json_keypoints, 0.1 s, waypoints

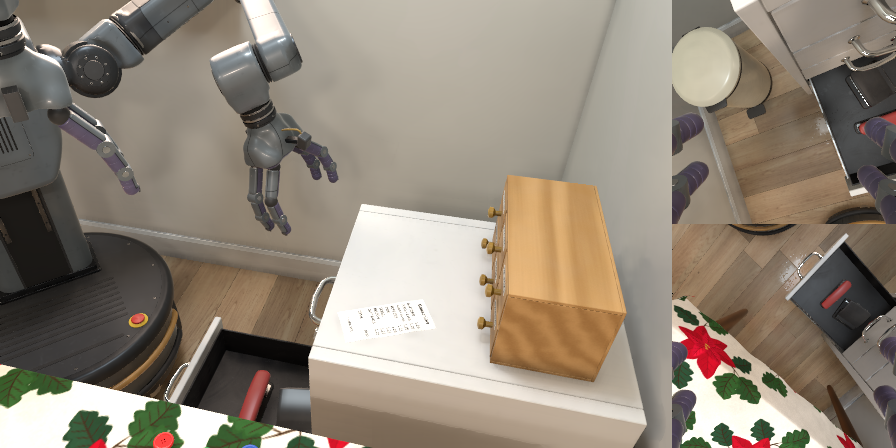R 610 91 668, 0 0 -100, 0 100 0, 151, tips 22 -87 176, 22 87 176, -22 87 176, -22 -87 176. L 492 486 447, 16 30 -94, 38 -90 -22, 130, tips 22 74 176, 22 -75 176, -22 -75 176, -22 75 176. Camera 1248 102 1048, -67 41 -62, 52 85 0
{"right": {"points": [609.9, 91.4, 788.4, 610.1, 5.7, 668.5, 610.0, 177.0, 668.4], "thumb": [22.1, -87.4, 176.0], "index": [22.1, 87.2, 176.1], "middle": [-22.1, 87.2, 176.1], "ring": [-22.1, -87.2, 176.1]}, "left": {"points": [473.3, 449.8, 559.8, 520.8, 418.7, 430.3, 463.9, 553.0, 463.6], "thumb": [22.1, 74.1, 176.1], "index": [22.1, -74.7, 176.5], "middle": [-22.1, -74.7, 176.5], "ring": [-22.1, 74.6, 176.5]}}

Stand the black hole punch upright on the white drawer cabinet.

{"right": {"points": [609.9, 91.5, 788.6, 609.9, 5.8, 668.6, 609.8, 177.1, 668.6]}, "left": {"points": [503.2, 428.7, 513.5, 569.9, 377.5, 399.6, 505.3, 513.3, 400.0], "thumb": [22.1, 74.1, 176.2], "index": [22.1, -75.0, 176.4], "middle": [-22.1, -75.0, 176.4], "ring": [-22.1, 75.0, 176.4]}}
